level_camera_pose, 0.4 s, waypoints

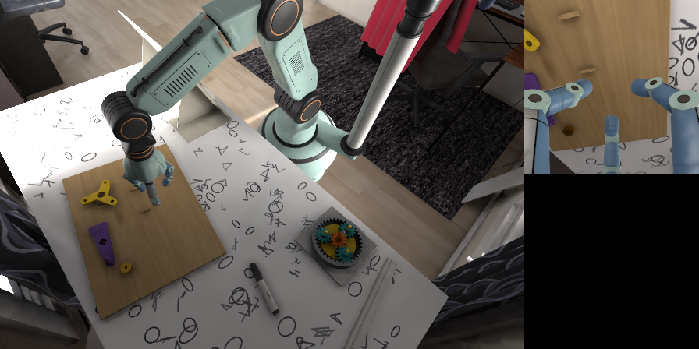R -222 646 409, 0 100 -1, 98 0 -18, 49, tips 0 -33 147, 28 16 147, -28 16 147. Base. Camera 753, 7 80 59, 100 -9 0
R445662352500600499598500482049t500500500i500500500m500500500 B500500500

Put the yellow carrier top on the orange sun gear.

R419662357499600500593501463052t500499500i501501500m499500500
